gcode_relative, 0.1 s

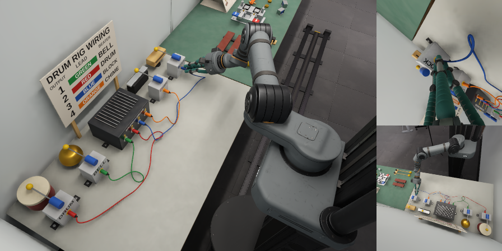R 632 -391 56, 81 0 -59, -59 0 -81, 13. Base. Camera 223 520 980, 22 -53 -82, -89 -46 7

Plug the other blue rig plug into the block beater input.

G91 G1 X-4.5 Y-0.2 Z0.0 A0.0 B-0.1 C0.2 S24.0
